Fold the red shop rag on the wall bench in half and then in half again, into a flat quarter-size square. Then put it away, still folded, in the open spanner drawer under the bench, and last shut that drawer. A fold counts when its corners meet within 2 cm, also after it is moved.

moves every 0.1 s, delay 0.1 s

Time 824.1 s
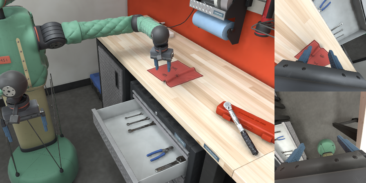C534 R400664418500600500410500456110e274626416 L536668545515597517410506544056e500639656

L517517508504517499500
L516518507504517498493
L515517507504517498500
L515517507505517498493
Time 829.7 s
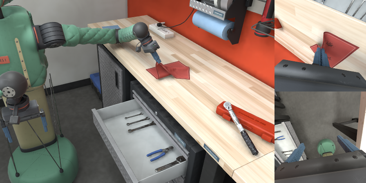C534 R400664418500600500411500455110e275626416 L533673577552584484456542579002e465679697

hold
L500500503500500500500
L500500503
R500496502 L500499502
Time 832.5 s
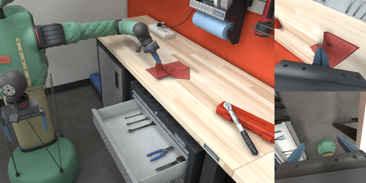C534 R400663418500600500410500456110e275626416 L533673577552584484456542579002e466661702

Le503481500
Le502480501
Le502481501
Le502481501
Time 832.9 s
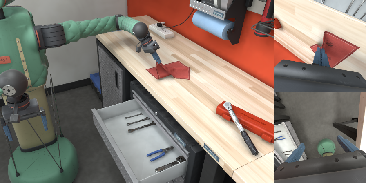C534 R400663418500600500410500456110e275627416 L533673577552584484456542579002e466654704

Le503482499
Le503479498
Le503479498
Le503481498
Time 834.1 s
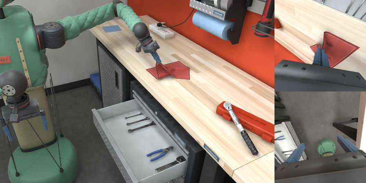C534 R400663418500600500410500456110e275626416 L533673577552584484456542579002e463629706

Le503481494
Le503480493
L499498501e502480495
Le502482495
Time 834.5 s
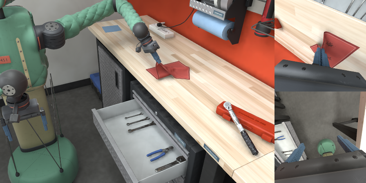C534 R400663418500600500410500456110e275626416 L533673577552584484456542579002e462620706

Le503485494
hold
hold
hold
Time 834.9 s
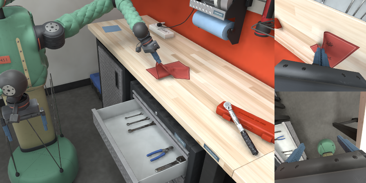C534 R400663418500600500410500456110e275627416 L533673577552584484456542579002e461613705

L492506512497501499500
L487514523494502498500
L485518528492502497500
L485521526492502497500
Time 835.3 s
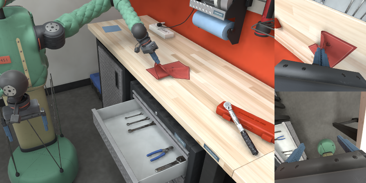C534 R401663418500600500410500455110e275627416 L531676582553582480458546578002e454612710

R499499500 L487524523493502497500e476506517
L489524519493502498500e480510514
L493515511
L496504504
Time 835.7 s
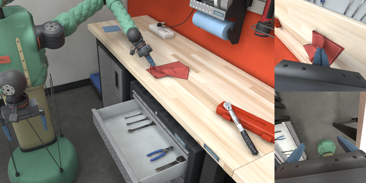C534 R400663418500600500410500456110e275627416 L526687592555577469462557573002e441613719

L498499500500500500500
hold
L498498502
L495500508
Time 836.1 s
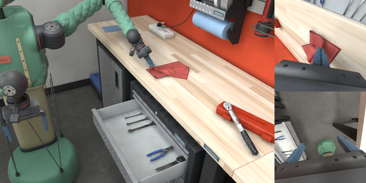C534 R400663418500600500410500456110e275627416 L525688593555577468462557573002e439613720

L492502513
L491504515
L491507514e493502504
L492510513e494504505
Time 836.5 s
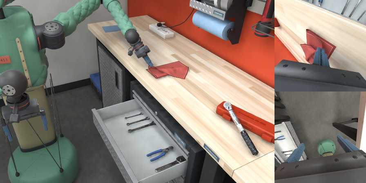C534 R400663418500600500410500456110e275627416 L523690597555577468462557573002e435611722

L493510511500500500510
L495505507500500500507
L496500505500500500514
L497496504
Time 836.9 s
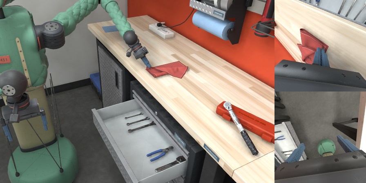C534 R400663418500600500410500456110e275627416 L521694601555577468462557573005e431612724

L497495503
L498497502
hold
hold
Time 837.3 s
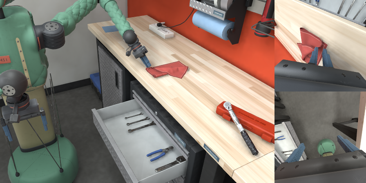C534 R400663418500600500410500456110e275627416 L520693603555577468462557573016e429611725

hold
L498498501
hold
hold
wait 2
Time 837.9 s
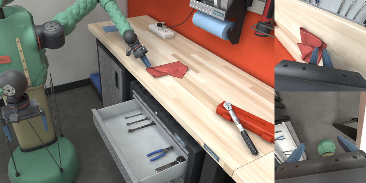C534 R400663418500600500410500456110e275627416 L520693603555577468462557573016e429611725

L504481498505506499500e509487492
L510465495510511497500e512472487
L518464487512513497500e523474482
L526472480512514497504
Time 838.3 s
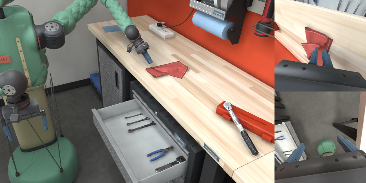C534 R400663418500600500410500456110e275627416 L523684601554579470472551581016e430605722

L532480477512514497500
L535485476512514496508e544495472
L534490475511513496500e544503473
L533493475511513496504e545507470
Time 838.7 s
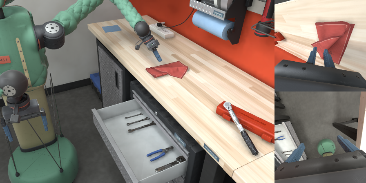C534 R401663418500600500410500456110e275627416 L538677590551582473493535593024e445599712

L533497476512513497500e544509470
L534501476512514497504e544513468
L535506477512514496500e543516467
L534512480512513496504e539518470
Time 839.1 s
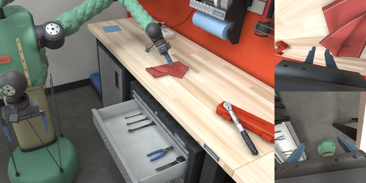C534 R400663418500600500410500456110e275627416 L553677580549584478514518597032e461601701

L532518484512513496500
L528521489511512496500
L515513494506508498500
L503502499502503499500
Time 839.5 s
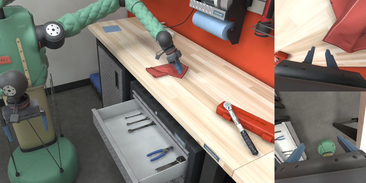C534 R401663418500600500410500456110e275626416 L567686573550585482532501595036e475607689

hold
L498497501
L499501501
L498515503501502499500
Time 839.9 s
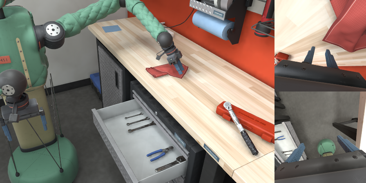C534 R400663418500600500410500456110e274626416 L567686573550585482533500594036e476608688

L497527505503505499500
L497524504
L498514502
L498505501
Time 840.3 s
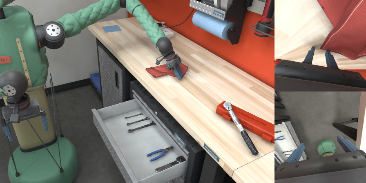C534 R400663418500600500410500456110e275627416 L566696574550585482538497593036e476608687

L498501501500500500493
L499501502
L500501504500500500486
L500501505
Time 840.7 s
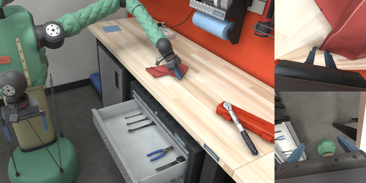C534 R400663418500600500410500456110e275626416 L566696574550585482538497593022e476608687

L500501505500500500493
L501501505
L500501504500500501494
L500501505
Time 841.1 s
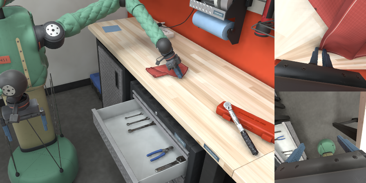C534 R400663418500600500410500456110e275627416 L567696576551584482538497593007e476607688

L500501505500500501495
L501501505e505508497
L500501504
L500501503
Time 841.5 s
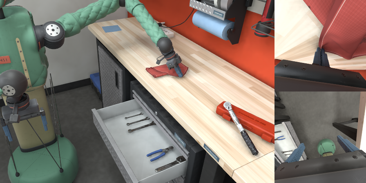C534 R400663418500600500410500456110e275627416 L568696578550585482538497592002e475607689

hold
hold
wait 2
L499488508496494499500
L499474516492488498500
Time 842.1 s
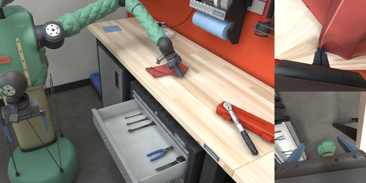C534 R400663418500600500410500456110e275627416 L568696578550585482538497592002e475607689

L499466521490486497500
L498467524490486497500
L499472528490487497500e483497515
L501478530490487497500e483499516
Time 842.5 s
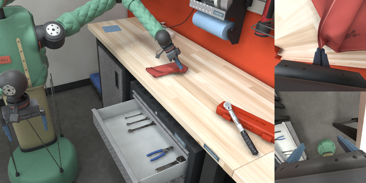C534 R400663418500600500410500456110e274626416 L568685586556580481520509598002e466602696

L502487533490486498500e484501515
L502495536490486498500
L503502537490486497500
L502508535490487497500
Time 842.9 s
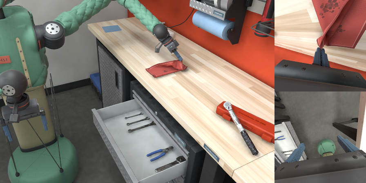C534 R400663418500600500410500456110e275627416 L569679601563575481500524597002e456601705

L501514532490487498500
L502517530490487498500e495519510
L502521530491486497500e496525511
L502521526491487497500e498524509
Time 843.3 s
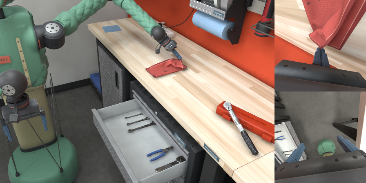C534 R400663418500600500410500456110e275627416 L571685615569570483482539590002e450605711

L500513516494492499500e501515504
L499503506498497500500
hold
hold
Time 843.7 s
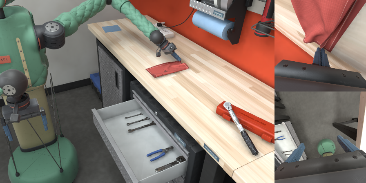C534 R400663418500600500410500456110e275627416 L572692622572568486472547584002e447611714

hold
hold
L497500505
L496501509
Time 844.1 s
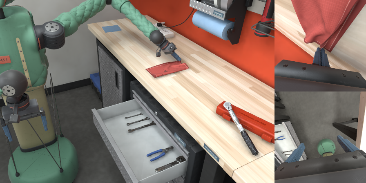C534 R400663418500600500410500456110e275627416 L572692622572568486472547584002e448611714

L495501511
L495500510500500500510
L496499507500500500507
L497498505500500500506
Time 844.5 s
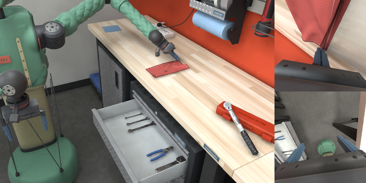C534 R400663418500600500410500456110e275627416 L571693626572568486472547584009e445610716

L497497504
L497496503
hold
L498497501
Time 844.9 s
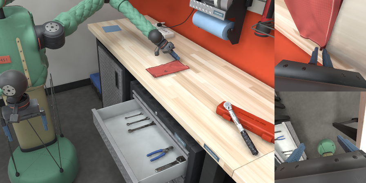C534 R400663418500600500410500456110e275627416 L570693627572568486472546584015e444609716

hold
hold
hold
hold
L498491502499498501500e504502498
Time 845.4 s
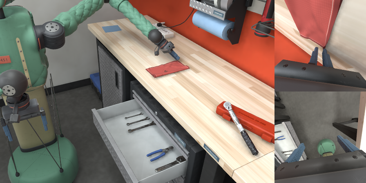C534 R400663418500600500410500456110e275627416 L570692628572568486472546584015e443609716

L498485503497495503500
L498482503492487508500
L499483502488479513503
L501484500486476515500e517505491
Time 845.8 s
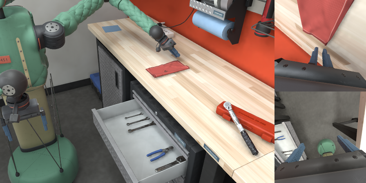C534 R400663418500600500410500456110e275627416 L569687629568573491456550575015e443607716

L503485499486476515508
L504487496486477515500
L505488494486476515513
L506492492486476515500
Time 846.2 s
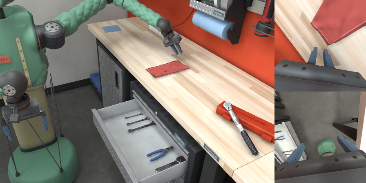C534 R400663418500600500410500456110e275627416 L571682627551586495423548542028e448609713

L507496491486476515504
L507500489486476515500e528517483
L507504489486476515505
L506507491486477515500
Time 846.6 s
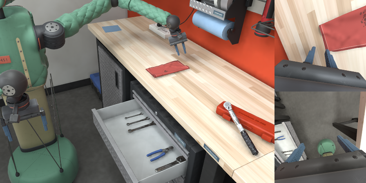C534 R400663418500600500410500456110e275627416 L575681623532594492405532501038e457613708

L504510493486477515505
L501512495486476515500
L499512496487477514500
L499507498492486508500
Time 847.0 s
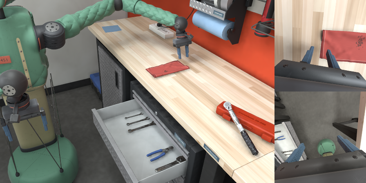C534 R400663418500600500410500456110e275627416 L577687620515597480407506463042e464618703

hold
L498498501500500500500
hold
L499500500500500500500
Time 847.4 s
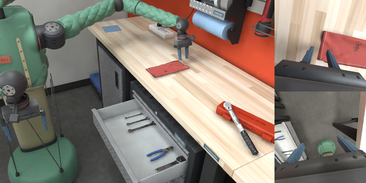C534 R400663418500600500410500456110e274627416 L577688619512597477410500455042e465619703

L503512495499500502500
L506523490497501504500
L505521492498501504500
L501513498
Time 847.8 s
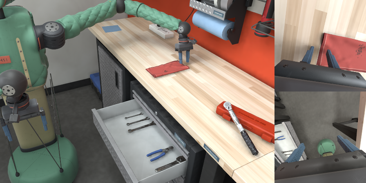C534 R400663418500600500410500456110e275627416 L579695616507596474410495456042e468621700

L498504501
L497502502500499499493
L497502501500499500500
L495502500500500501485
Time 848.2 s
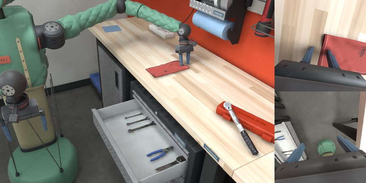C534 R400663418500600500410500456110e274627416 L579697616508596474410496456038e469622699

L495502499
L495502499501500500493
L494502498
L495502498500500500493
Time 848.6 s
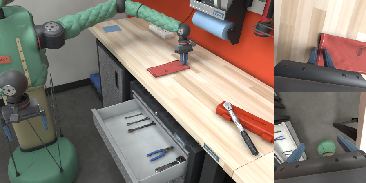C534 R400663418500600500410500456110e275627416 L577697616507596475410495456020e469622699

L494502498
L495502499500500500495
L494502498
L495502499500500500495
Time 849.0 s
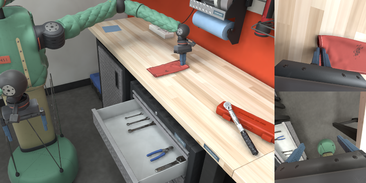C534 R400663418500600500410500456110e275627416 L576697615507596474411495456007e469621700

L494502498
L495502498
hold
L497502499
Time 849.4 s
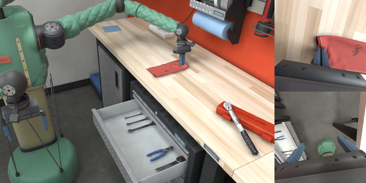C534 R400663418500600500410500456110e275627416 L575697614507596474411495456002e468621700

hold
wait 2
L496484499502500497500e501500499
L495469498503500495500e497497502
L496472499
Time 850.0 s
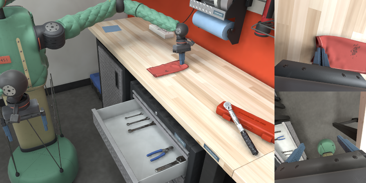C534 R401663418500600500410500456110e275627416 L574693614510597476410498455002e467621701

L497488501
hold
L499498501
hold
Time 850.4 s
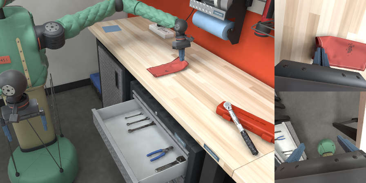C534 R400663418500600500410500456110e275627416 L574688614511597477410500456002e466620702

L495493499501500498500
L487481495503500494500
L479471491504500491500
L474470488505500490500
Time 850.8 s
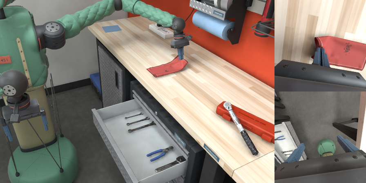C534 R400663418500600500410500456110e275627416 L570684612517596480411506455002e464618703

L471476487505500490500
L469482485505501490500e491490505
L468489485505501490500e493493504
L466496484505500489500e494491502
